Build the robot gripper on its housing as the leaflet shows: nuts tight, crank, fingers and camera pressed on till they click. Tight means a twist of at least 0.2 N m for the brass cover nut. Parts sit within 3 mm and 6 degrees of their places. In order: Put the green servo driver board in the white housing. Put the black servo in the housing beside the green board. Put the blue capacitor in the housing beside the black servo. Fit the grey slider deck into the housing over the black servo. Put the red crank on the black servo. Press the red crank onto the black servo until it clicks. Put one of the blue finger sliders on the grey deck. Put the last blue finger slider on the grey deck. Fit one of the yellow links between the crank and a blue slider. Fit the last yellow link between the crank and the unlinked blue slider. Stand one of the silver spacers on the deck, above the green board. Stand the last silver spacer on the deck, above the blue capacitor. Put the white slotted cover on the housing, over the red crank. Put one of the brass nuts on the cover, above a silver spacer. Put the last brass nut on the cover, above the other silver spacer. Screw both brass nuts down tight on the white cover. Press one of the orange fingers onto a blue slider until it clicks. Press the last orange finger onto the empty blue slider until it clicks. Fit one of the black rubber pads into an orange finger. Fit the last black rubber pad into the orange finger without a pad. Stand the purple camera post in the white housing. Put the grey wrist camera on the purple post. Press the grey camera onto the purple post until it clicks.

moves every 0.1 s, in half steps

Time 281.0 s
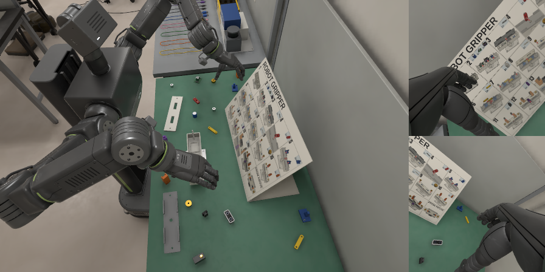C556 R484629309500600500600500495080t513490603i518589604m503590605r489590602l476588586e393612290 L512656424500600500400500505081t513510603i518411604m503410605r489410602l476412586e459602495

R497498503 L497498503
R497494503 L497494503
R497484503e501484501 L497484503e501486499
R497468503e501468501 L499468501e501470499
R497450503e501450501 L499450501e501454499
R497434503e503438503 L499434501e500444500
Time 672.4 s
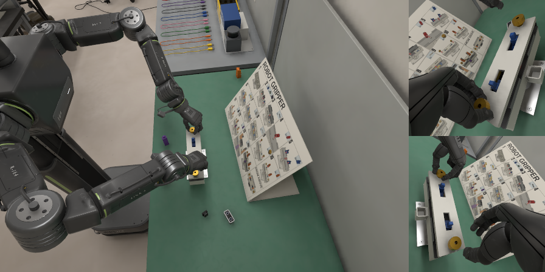C556 R479681340500600500567500574028t513519604i520560606m506559605r491534555l482533550e409611278 L475695389500600500412500547014t518482605i521455606m504456604r492466550l482467545e422617461

hold
Lt500452473r500499498l500499499
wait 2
L500498500501508499500t499452473m499517489r500499499l500499499
L500498500501516499500
L500498500500522500500e501484496
L501498501500522500500t498452473
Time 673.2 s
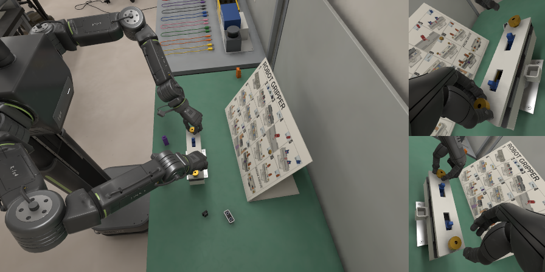C556 R479681339500600500567500574028t513519604i520560606m506559605r491534555l482533550e409611278 L474695389500600500415500552014t518482605i521455606m504456604r492464547l482465542e422617461

L501498501500518500500
hold
Lt496453473
hold
L501498501
hold
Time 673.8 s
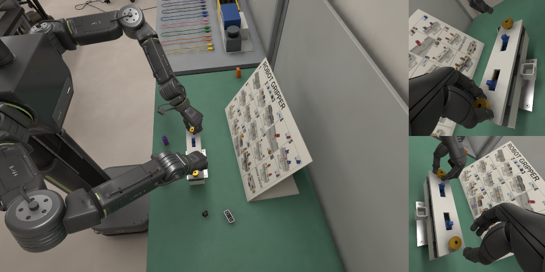C556 R479681339500600500567500574028t513519604i520560606m506559605r491534555l482533550e410611279 L474695389499600500419499558014t518482605i521454606m504456604r492464547l482465542e422615460

Lt494453473
hold
hold
L501498501499506499500
L501498501499510499500
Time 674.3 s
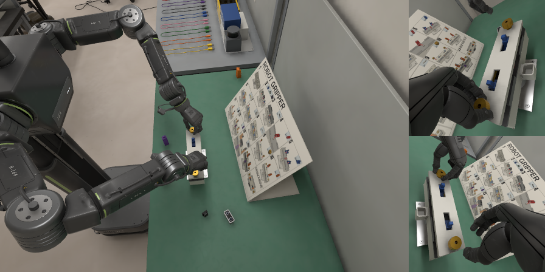C556 R479681339500600500567500574028t513519604i520560606m506559605r491534555l482533550e410611279 L474695389499600500419499558014t517482605i521455606m504456604r492464547l482465542e422615460

L501498501499512499500
L503498503500514497500
hold
L503498503501508499500
hold
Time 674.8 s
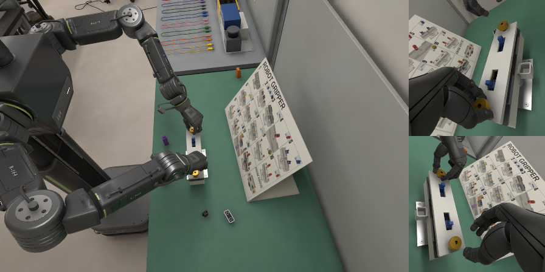C556 R479681339500600500567500574028t513519604i520560606m506559605r491534555l482533550e410611279 L474695389500600500422500563014t518482605i521454606m504456604r492464547l482465542e422615460

hold
hold
hold
L503498503499506499500
L504498501499510499500
L504498501499514499500
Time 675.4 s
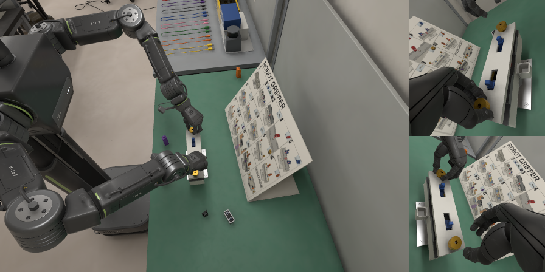C556 R479681339500600500567500574028t513519604i520560606m506559605r491534555l482533550e410611279 L474695389500600500424500564014t518482605i521454606m504456604r492464547l482465542e422615460

L504498501501514499500
hold
hold
hold
L503498503499504499500i493523487m499515490
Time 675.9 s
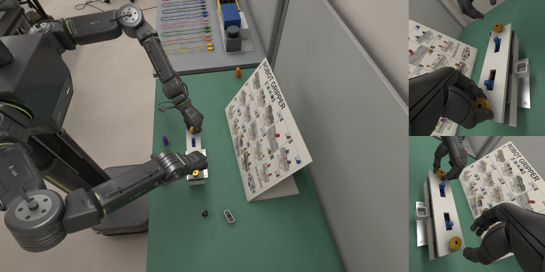C556 R479681339500600500567500574028t513519604i520560606m506559605r491534555l482533550e410611279 L474695389500600501427499568014t518482605i521454606m504456604r492464547l482465542e422614460

hold
hold
Li493522487m498514492
hold
hold
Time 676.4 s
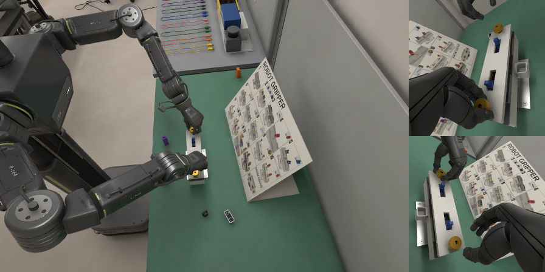C556 R479681339500600500567500574028t513519604i520560606m506559605r491534555l482533550e410611279 L474695389500600500427500569015t518482605i521455605m506455605r492464547l482465542e422614460

L503498503
hold
L503498503500508500500
L503498503500514500500
L503498503500518500500
L503498503500520497500
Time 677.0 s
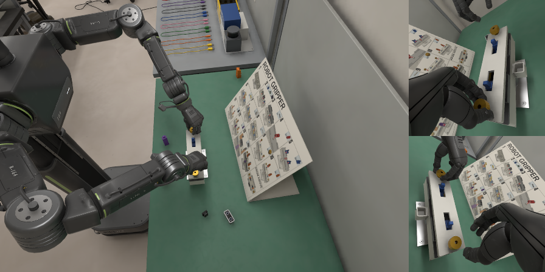C556 R479681339500600500567500574028t513519604i520560606m506559605r491534555l482533550e410611279 L474695389499600500431499573014t518482605i521456605m507455605r492464547l482465542e422614460

Li494520489
L504498504
hold
hold
hold
L504498504500508500500
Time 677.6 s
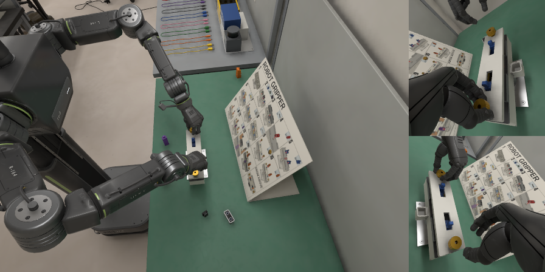C556 R478681339500600500567500574028t513519604i520560606m506559605r491534555l482533550e410611279 L474695389500600500435500576014t518482605i521456605m507455605r492464547l482465542e422614460

L504498504500512500500
L504498504500516500500
L504498504500518500500m497516490
hold
hold
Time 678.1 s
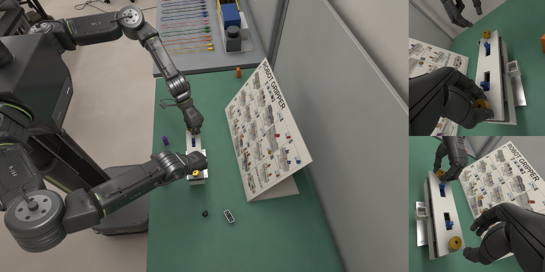C556 R478681339500600500567500574028t513519604i520560606m506559605r491534555l482533550e410611279 L474695389499600500441499580014t519481604i520455605m506455605r492464547l482465542e422616461

Li494519490m498517489
hold
hold
hold
L500500503500500500500i494518491m498518488
hold
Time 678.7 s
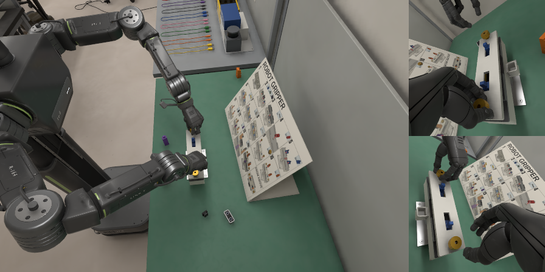C556 R479681339500600500567500574028t513519604i520560606m506559605r491534555l482533550e410611279 L474695389499600500441499581013t519481604i521455605m505454605r492464547l482465542e422617461

hold
Li494520489
L500500503500500500500
hold
Lt495455474i495515492m497521487
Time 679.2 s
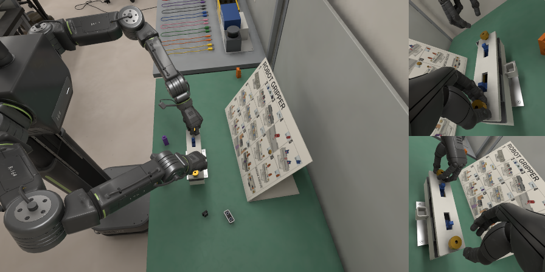C556 R478681339500600500567500574028t513519604i520560606m506559605r491534555l482533550e410611279 L473695388498600500441499581012t515480604i520459604m506452605r492464547l482465542e422616461

hold
hold
L510498507501488496500t497475492i498507497m499512494
L513496507501476496500t501500500i500501500m500501500e504488493
L510498507500468497500t500501500i500499500m500499500e503490494
L507498504500468497500t498500499i499499499m499498499e501500499
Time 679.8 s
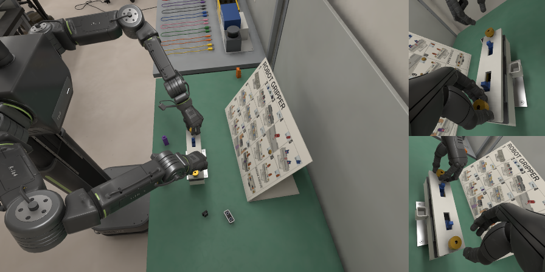C556 R479681339500600500567500574028t513519604i520560606m506559605r491534555l482533550e410611279 L474695388499600500434499575018t518484605i522456605m506452606r492464547l482465542e422615460

Lt497499499i499500499m500497500e501502499
L500496503499486499500t497499499i499499499m500497500
L496496504t496501500i499488500m500491501r500500502l500501502
L492496506500498500500t495500500i500484499m499491500r500501503l500501504
L487498507t495498500i499487500r500502506
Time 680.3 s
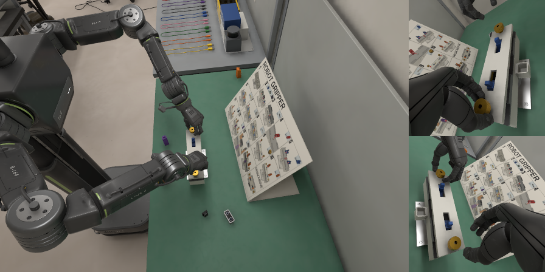C556 R479681339500600500567500574028t513519604i520560606m506559605r491534555l482533550e409611278 L474695389500600500426500568030t514487604i521445605m506443606r492465549l482466544e422615461

L486498509500498500500t497497501i499495501l501501505
L487500507500480500500t500496500r500500503
L490500507500458500500t501496500r500500502
L493500504500430500500i500501500r500500502l500500501
L496498501500414500500l500500501
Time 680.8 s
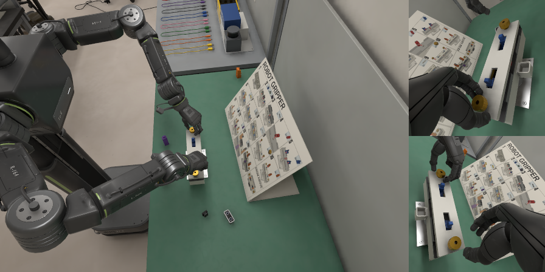C556 R479681339500600500567500574028t513519604i520560606m506559605r491534555l482533550e409611278 L473695390499600500417499555029t512482604i520440606m505440605r492466554l482467549e421617462

L499496501500426497500
hold
hold
hold
hold
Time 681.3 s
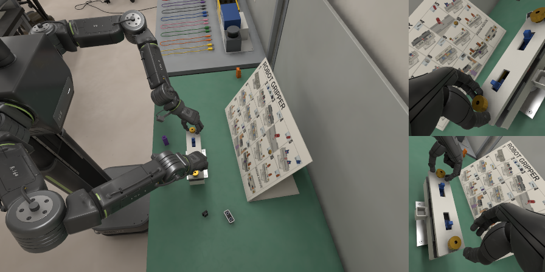C556 R479681339500600500567500574028t513519604i520560606m506559605r491534555l482533550e409611278 L473694390500600500403500526029t512482604i520440605m505440605r492466555l482467550e422620460

hold
hold
L506500500t500496500i500505500m500505500
L513500499
L513500499t500496500i500505500m500505500
Lt500501500i500506500m500505500
